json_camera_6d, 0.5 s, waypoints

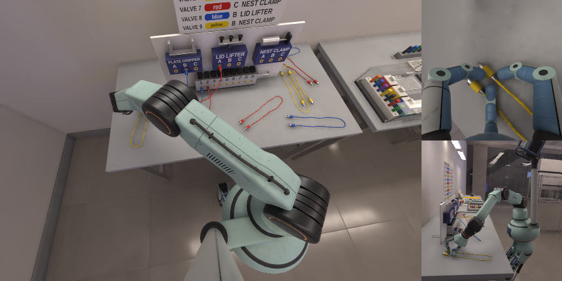R -339 -220 793, 4 -28 96, -5 96 28, 22, tips 0 -20 132, 18 8 132, -17 7 132. Base. Head -9 68. Camera 661, 0 -37 -93
{"arm": {"position": [-0.339, -0.220, 0.793], "rotation": [0.998, 0.054, -0.023, -0.045, 0.960, 0.277], "gripper": 0.022, "thumb": [0.000, -0.020, 0.132], "index": [0.018, 0.008, 0.132], "middle": [-0.017, 0.007, 0.132]}, "base": [0.000, 0.000, 0.000], "head": [-0.160, 1.189]}

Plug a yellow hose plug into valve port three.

{"arm": {"position": [-0.338, -0.220, 0.796], "rotation": [0.998, 0.053, -0.031, -0.042, 0.959, 0.279], "gripper": 0.009, "thumb": [0.000, -0.017, 0.132], "index": [0.009, 0.005, 0.133], "middle": [-0.009, 0.005, 0.133]}, "base": [0.000, 0.000, 0.000], "head": [-0.159, 1.189]}
